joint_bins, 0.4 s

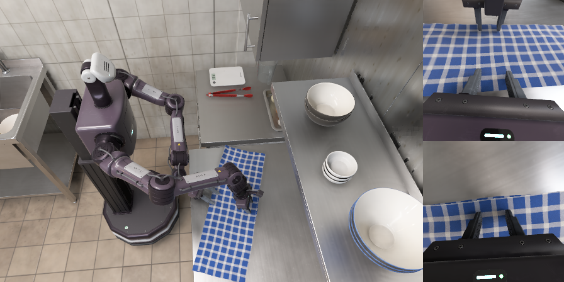R joints 102 42 -119 68 -60 1 -44, 666 -363 871, 33 -11 -94, -31 -95 0, 44. L joints 76 -19 -102 69 -33 -57 -56, 505 -306 872, 76 -38 -53, -44 -90 0, 46. Torso joints 669. Camera 463 -913 2172, 3 59 -81, 100 -8 -2

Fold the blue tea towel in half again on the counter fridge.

123 126 128 125 132 128 127 103 126 126 122 123 134 131 128 107 128
